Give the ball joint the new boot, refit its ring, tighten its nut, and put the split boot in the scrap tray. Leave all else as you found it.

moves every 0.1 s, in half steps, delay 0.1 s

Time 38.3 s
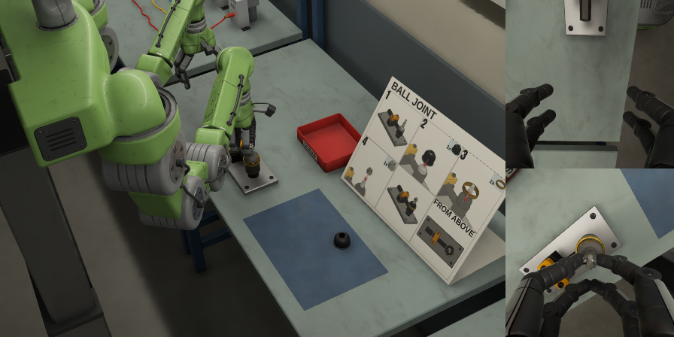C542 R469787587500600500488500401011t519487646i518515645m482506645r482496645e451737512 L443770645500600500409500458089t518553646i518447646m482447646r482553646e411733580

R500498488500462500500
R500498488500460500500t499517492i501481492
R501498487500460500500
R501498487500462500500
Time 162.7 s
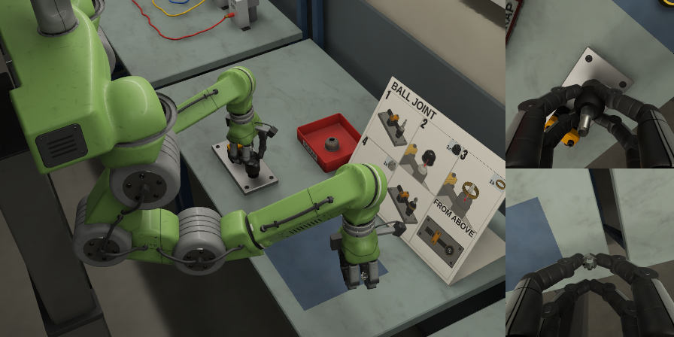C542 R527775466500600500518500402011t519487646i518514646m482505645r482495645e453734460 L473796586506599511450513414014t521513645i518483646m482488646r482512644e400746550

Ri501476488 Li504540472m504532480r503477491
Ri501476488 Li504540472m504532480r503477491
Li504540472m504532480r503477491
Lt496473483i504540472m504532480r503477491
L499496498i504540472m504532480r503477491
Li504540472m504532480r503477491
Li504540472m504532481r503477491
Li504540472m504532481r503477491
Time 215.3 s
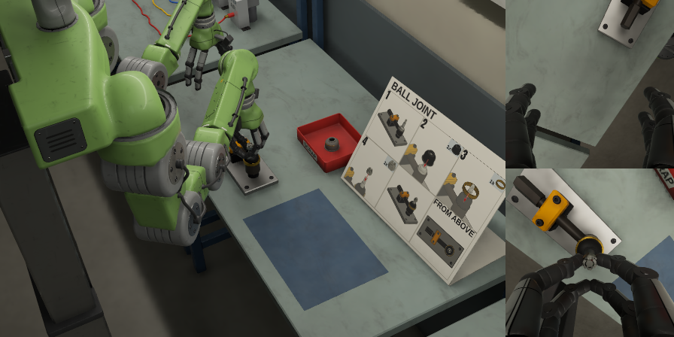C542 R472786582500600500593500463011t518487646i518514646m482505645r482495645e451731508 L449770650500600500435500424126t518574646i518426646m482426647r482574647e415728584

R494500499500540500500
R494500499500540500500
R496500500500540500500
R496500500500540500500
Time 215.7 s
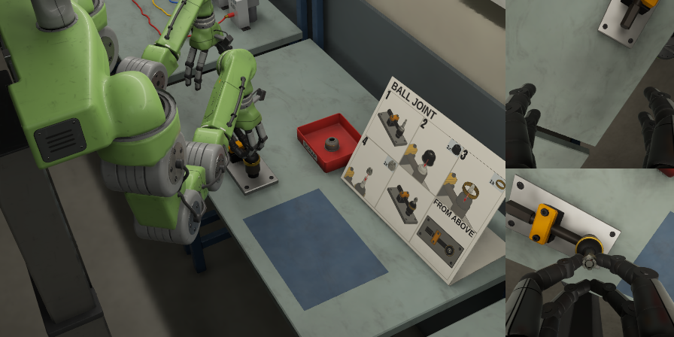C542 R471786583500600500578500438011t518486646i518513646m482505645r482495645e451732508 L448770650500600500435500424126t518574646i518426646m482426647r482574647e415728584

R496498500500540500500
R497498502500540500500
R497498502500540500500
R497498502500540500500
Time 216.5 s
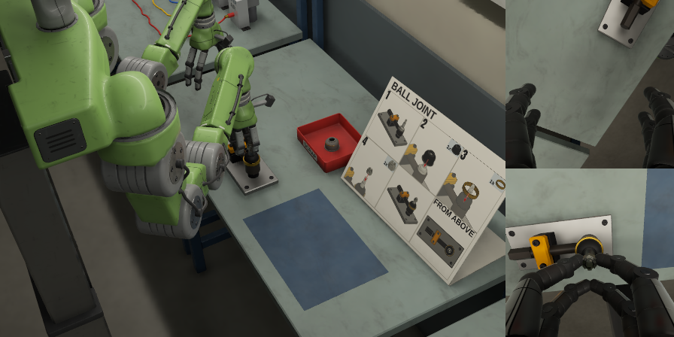C542 R470786585500600500531500405011t518486646i518514646m482505645r482495645e451734511 L449770650500600500435500424126t518574646i518426646m482426647r482574647e415728584

R498498504500540500500
R497498502500538500500
R498498504500538500500
R498498504500540500500
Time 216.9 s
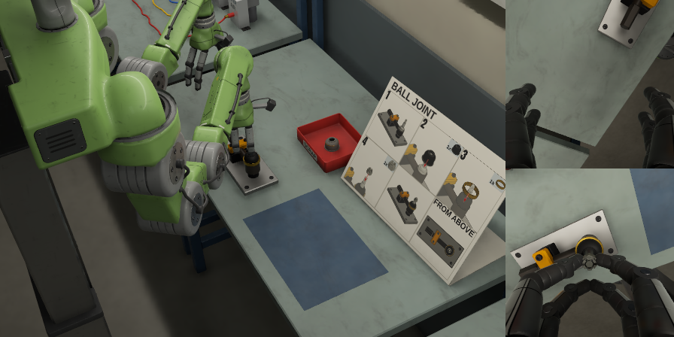C542 R469786586500600500502499400011t518486646i518513646m482505645r482495645e451734512 L449770650500600500435500424126t518574646i518426646m482426647r482574647e415728584

R498498504502540499500
R499498503502538499500
R499498503501538502500
R500498504501540502500
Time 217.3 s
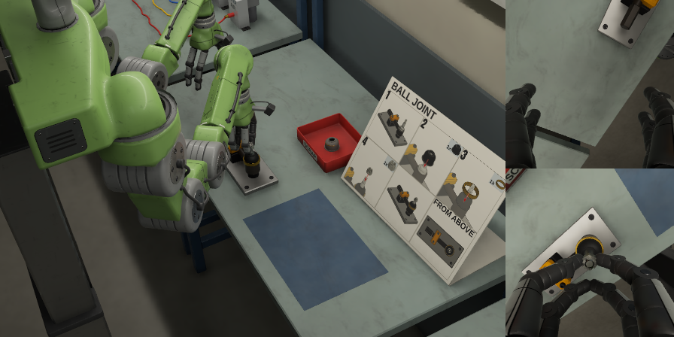C542 R469786588501600500474500404011t518486646i518514646m482505645r482495645e451735513 L449770650500600500435500424126t518574646i518426646m482426647r482574647e415728584

R500498504500540500500
R501498502500540500500
R501498502502538499500
R501498502502538499500
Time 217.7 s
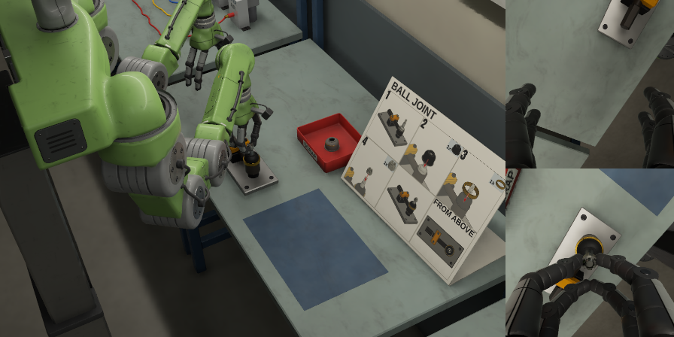C542 R470786589500600499447499415011t518486646i518514646m482505645r482495645e452735514 L449770650500600500435500424126t518574646i518426646m482426647r482574647e415728584

R501498502500540500500
R503498501500540500500
R503498501500540500500
R503498501500540500500
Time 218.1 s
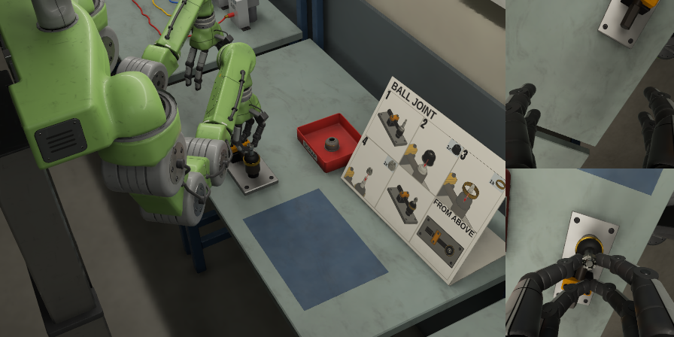C542 R471786590500600500425500434011t518486646i518514646m482505645r482495645e452735515 L449770650500600500435500424126t518574646i518426646m482426647r482574647e415728584

R504498502500540500500
R504498500500538500500
R504498500500538500500
R506498501500540500500i499477489
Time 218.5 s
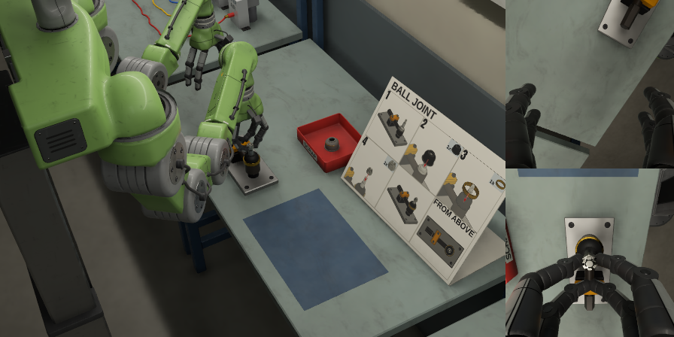C542 R472786590500600499409500458011t518486646i518514646m482505645r482495645e453735516 L449770650500600500435500424126t518574646i518426646m482426647r482574647e415728584

R506498501502540499500i499477489
R506498498502540499500i499477489
R506498498500538500500i499477489
R506498498500538500500i498477489
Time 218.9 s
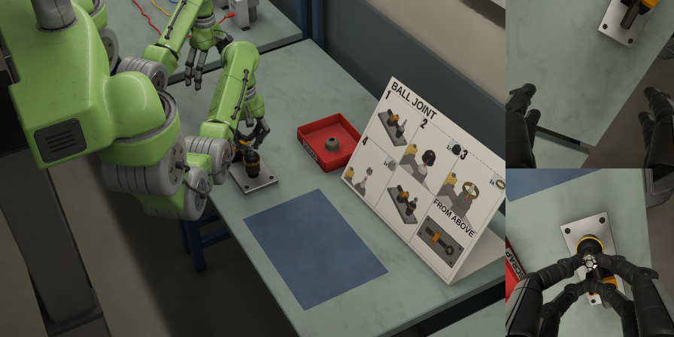C542 R473786591500600500401500490011t518487646i518514646m482505645r482495645e454736517 L448770650500600500435500424126t518574646i518426646m482426647r482574647e415728584

R506498498500540500500i498477489
R506498498502540499500i498477489
R507498496502540499500i498477489
R507498496500538500500i498477489
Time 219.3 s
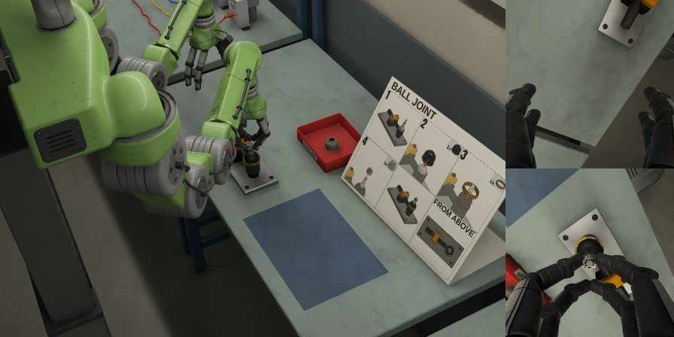C542 R475786591500600500401500515011t518486646i518514646m482505645r482495645e454736517 L449770650500600500435500424126t518574646i518426646m482426647r482574647e415728584

R505498497500538500500i498477489
R506498494500540500500i498477489
R506498494500540500500i498478489
R506498494500540500500i498477489
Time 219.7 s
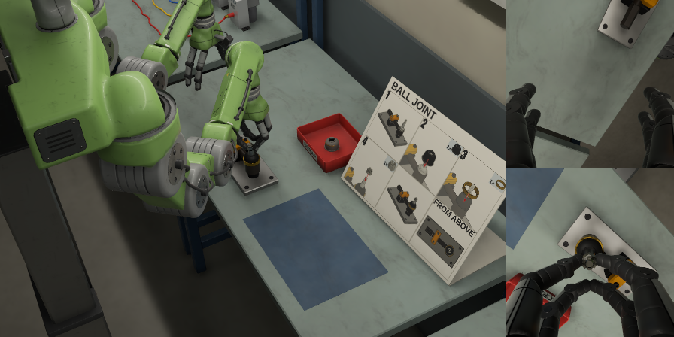C542 R476786590500600500410500543011t518486646i518514646m482505645r482495645e455737517 L448770650500600500435500424126t518574646i518426646m482426647r482574647e415728584

R506498494500538500500i498477489
R505500492500538500500i498477489
R505500492500540500500i498477489
R505498492500540500500i498477489
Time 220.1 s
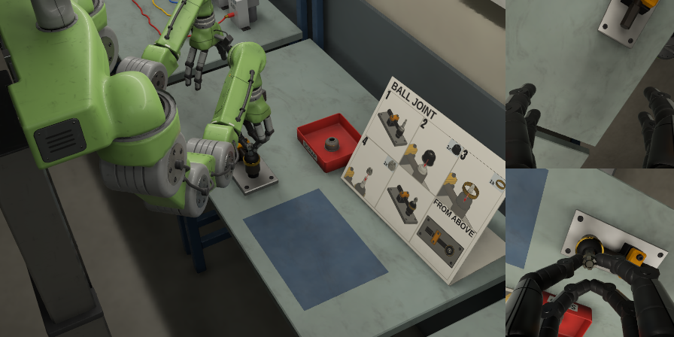C542 R477786590499600500425500567011t518487646i518514646m482505645r482495645e455738517 L448770650500600500435500424126t518574646i518426646m482426647r482574647e415728584

R505498492500540500500i498477489
R505500492500538500500i498477489
R503498491499538498500i498477489
R503498491499540498500i497477489
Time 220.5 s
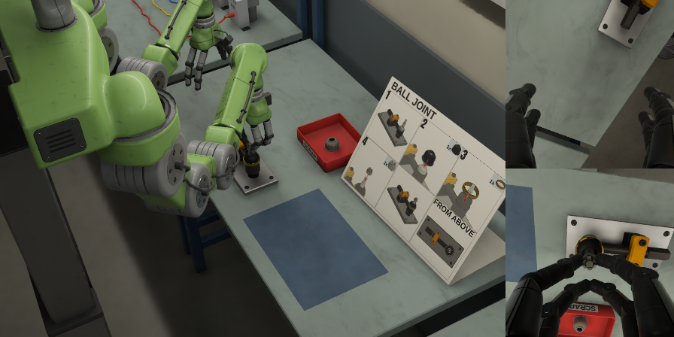C542 R478786588499600500451500587011t518487646i518514646m482505645r482495645e456739516 L448770650500600500435500424126t518574646i518426646m482426647r482574647e415728584

R503498491502540499500i497477489
R502498489502538499500i497477489
R502498489500538500500i497477489
R502498489500540500500i497477489
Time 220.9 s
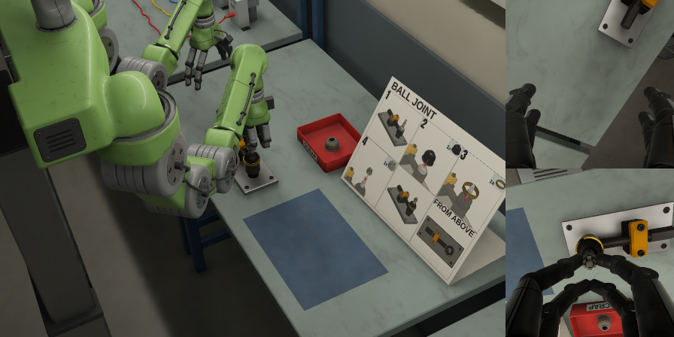C542 R478786587500600500478500598011t518487646i518514646m482505645r482495645e456740515 L448770650500600500435500424126t518574646i518426646m482426647r482574647e415728584

R501498490500540500500i497477489
R500498488500540500500i497477489
R500498488500540500500i497477489
R501500490500538500500i497477489
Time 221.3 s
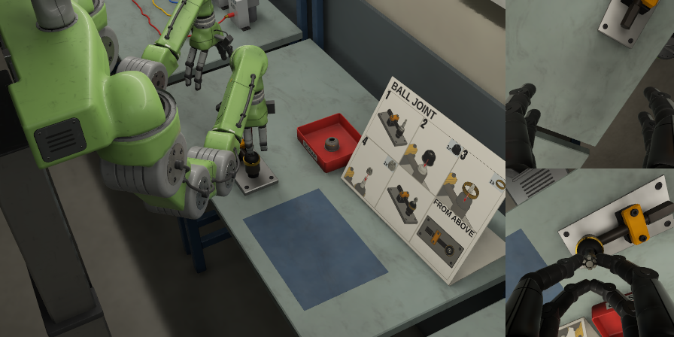C542 R478786586500600500504500600011t518487646i518514646m482505645r482495645e455741514 L449770650500600500435500424126t518574646i518426646m482426647r482574647e415728584

R499498491500538500500t501516493i497477489
R498498489500540500500i497477489
R498498489500540500500i497477489
R497498492500536500500i497477489
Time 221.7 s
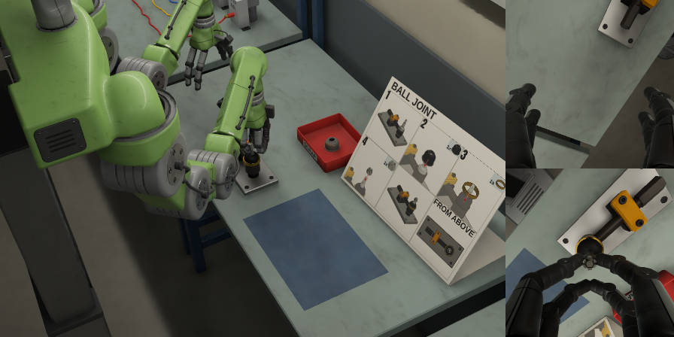C542 R478786585500600500532500595011t519487646i518514646m482505645r482495645e455743513 L448770650500600500435500424126t518574646i518426646m482426647r482574647e415728584

R498498494500522500500i497477489
Ri497477489
R500498496500502500500i497477489
Ri497477489
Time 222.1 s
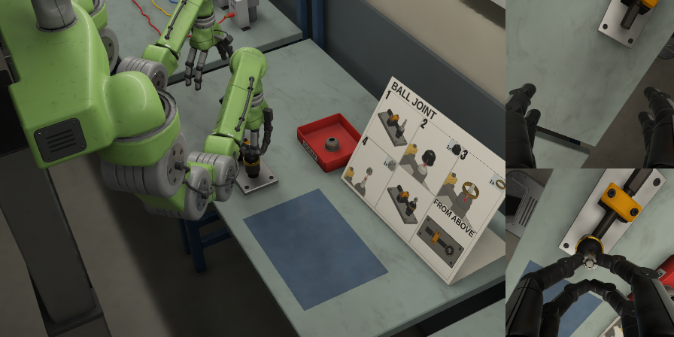C542 R478786584500600500548500588011t519487646i518514646m482505645r482495645e455743512 L449770650500600500435500424126t518574646i518426646m482426647r482574647e415728584

Rt500512495i498482493m500483492r500516492
Rt500504499i499494498m500494498r500506498
Rt500499500i500501500m500501500r500499500
Rt500499500i500501500
Rt500498499i500501499m500501499r500499499
Rt500498499i500502499m500502499r500498499
Rt500494500i500505500m500507500r500493500
Rt500493501i500508500m500513501r500487501
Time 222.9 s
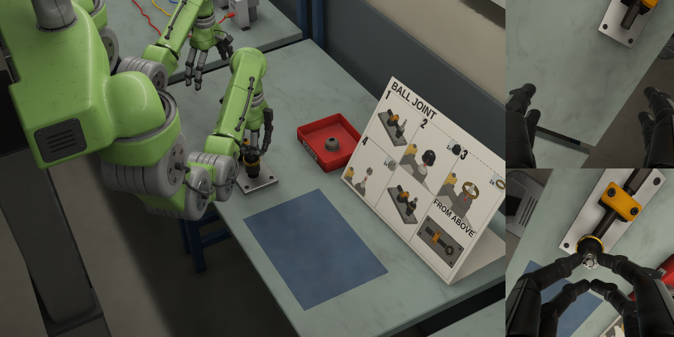C542 R478786584500600500548500588017t519484646i518517646m482508645r482492645e455743512 L449770650500600500435500424126t518574646i518426646m482426647r482574647e415728584

Rt499495500i500506500m500513501r500487501
Rt499498500i500502500m500509501r500491501
R499498498500498500500
R499498498500488500500
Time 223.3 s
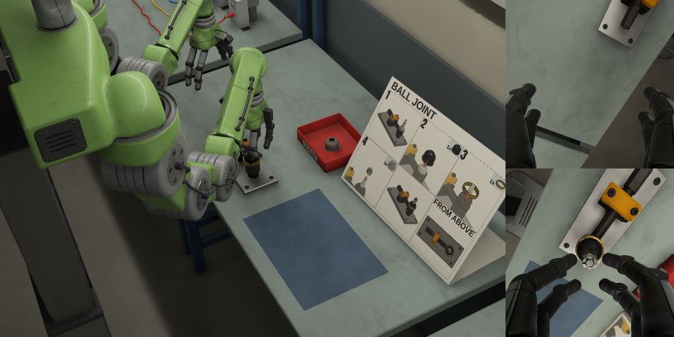C542 R478786584500600500548500588030t519478646i518523646m482521646r482480646e455743512 L449770650500600500435500424126t518574646i518426646m482426647r482574647e415728584

R500498500500474500500
R501498502500458500500
R500498504500446500500
R501498509500430500500
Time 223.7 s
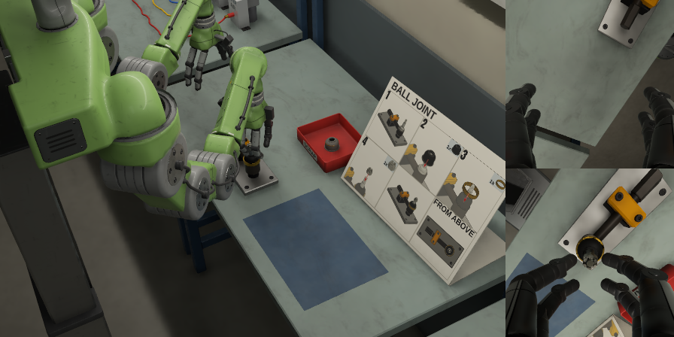C542 R478786585500600500527500596029t518477646i518523646m482522646r482478646e455742513 L449770650500600500435500424126t518574646i518426646m482426647r482574647e415728584

R500498512500416500500
R498498511500412500500
R495498510501412502500
R492496510501410502500
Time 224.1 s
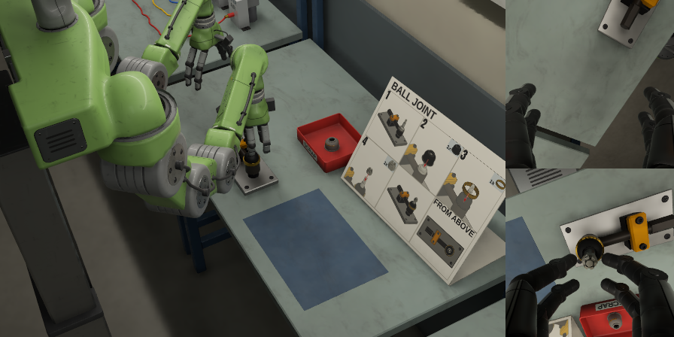C542 R478786587500600499476500597029t518477646i518522646m482522646r482478646e456740515 L449770650500600500435500424126t518574646i518426646m482426647r482574647e415728584

R490496506502410499500
R489496505502410499500
R488500503500410500500
R488498503500410500500
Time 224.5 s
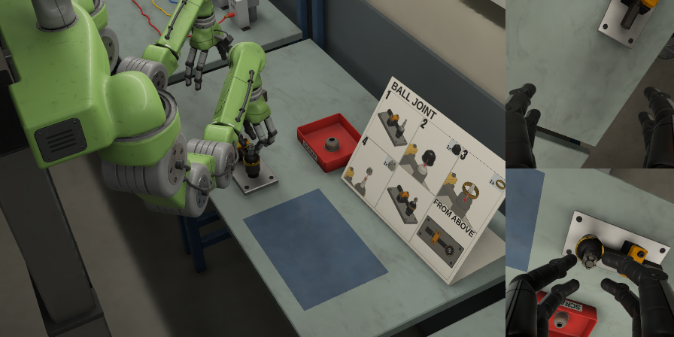C542 R477786590500600500422500562029t518477646i518522646m482522646r482478646e455738517 L449770650500600500435500424126t518574646i518426646m482426647r482574647e415728584

R487500501500412500500
R484500498500412500500
R482500495500410500500
R484498494500410500500
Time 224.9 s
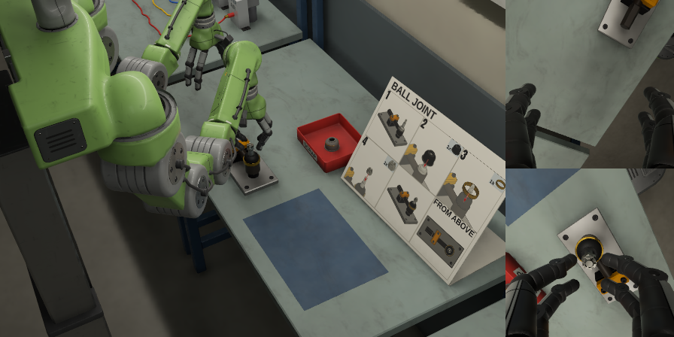C542 R473786591500600499400500494029t518477646i518522646m482522646r482478646e453736517 L449770650500600500435500424126t518574646i518426646m482426647r482574647e415728584

R486496493502410499500
R489498490500410500500
R489500490500410500500
R490498488501412502500
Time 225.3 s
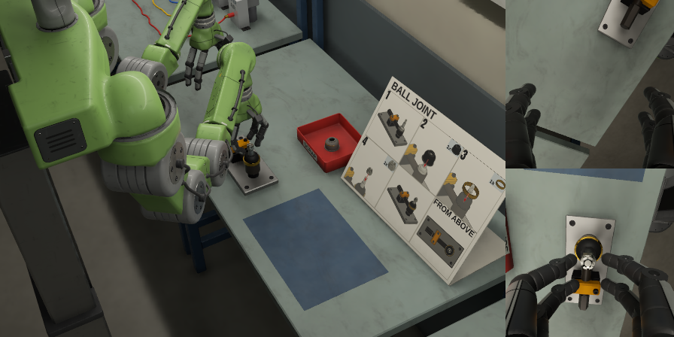C542 R471786590500600499420500440029t518477646i518522646m482522646r482478646e452736516 L449770650500600500435500424126t518574646i518426646m482426647r482574647e415728584

R490500485500412500500
R492498484500410500500
R495498484500410500500
R498498482500410500500
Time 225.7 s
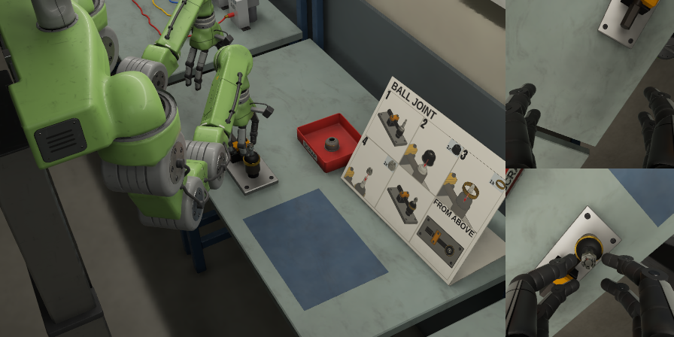C542 R469786587500600500480500402029t518477646i518522646m482522646r482478646e451735512 L449770650500600500435500424126t518574646i518426646m482426647r482574647e415728584

R501498483500410500500
R504500483500410500500
R505500485500412500500
R507498486500412500500
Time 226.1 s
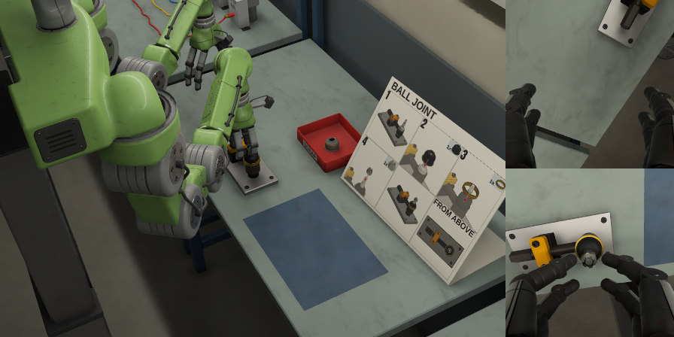C542 R469786585500600500537500407029t518477646i518522646m482522646r482478646e451735510 L449770650500600500435500424126t518574646i518426646m482426647r482574647e415728584

R510496489500410500500
R511498488500410500500
R511498491500412500500
R509498492500422500500
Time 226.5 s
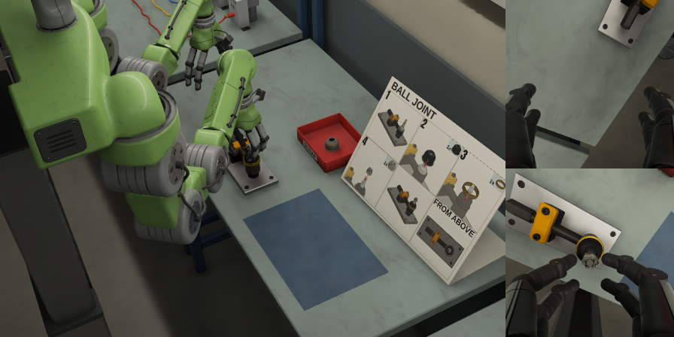C542 R471786582500600500589500455029t518477646i518522646m482522646r482478646e451732508 L449770650500600500435500424126t518574646i518426646m482426647r482574647e415728584

R508498495500436500500e504480500 Le501502502
R507498496500452500500
R505498497500466500500
R503500498500482500500
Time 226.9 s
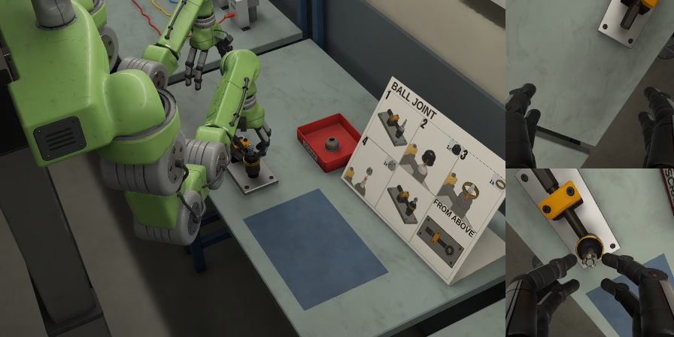C542 R473786581500600500600500497029t518477646i518522646m482522646r482478646e452729507 L449770650500600500435500424126t518574646i518426646m482426647r482574647e415728584

hold
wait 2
R498498497t500501500
Rt500504499i500494498m500493498r500507498
Rt500501500i500499500m500498500r500502500
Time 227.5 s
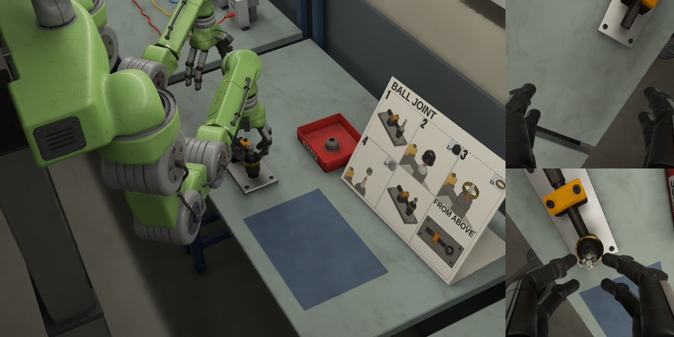C542 R474786581500600500600500502028t518478646i518522646m482522646r482478646e452729507 L449770650500600500435500424126t518574646i518426646m482426647r482574647e415728584

Rt500502499i500496499m500495499r500504499
Rt500508497i500488496m500488496r500512496
Rt500500501i500499500m500499500r500501500
Rt500505499i500493498m500492498r500508498
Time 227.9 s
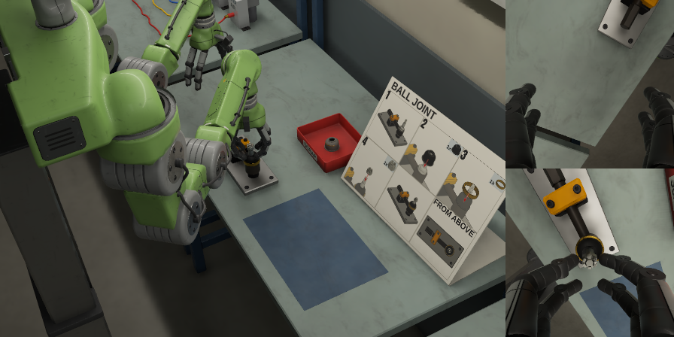C542 R474786581500600500600500502019t518482645i518517645m482515645r482484645e452729507 L449770650500600500435500424126t518574646i518426646m482426647r482574647e415728584

Rt500496503i500505503m500508503r500493503
Rt500502501m500500502r500500502
Rt500502501i500505502m500500502r500500502
Rt500505500
